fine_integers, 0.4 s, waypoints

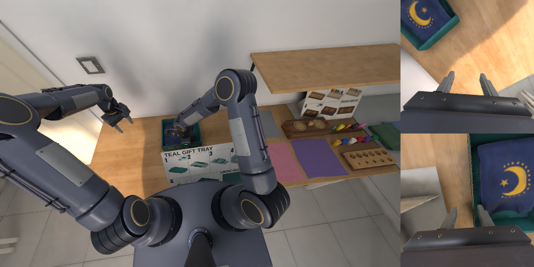R 426 19 82, 0 0 -100, 100 1 0, 48. L 507 324 215, -1 0 -100, -76 65 0, 60. Base. Head -8 58. Camera 42 -8 807, 52 -7 -85, -14 -99 0
42569,1922,8233,22135,22286,-11,4819,50676,32356,21466,13202,-28442,8,6011,0,0,0,-1380,10109

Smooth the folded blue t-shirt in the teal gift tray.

44583,918,13409,22143,22285,-41,6919,50676,32348,21475,13207,-28450,0,6011,0,-3,1,-1397,10111
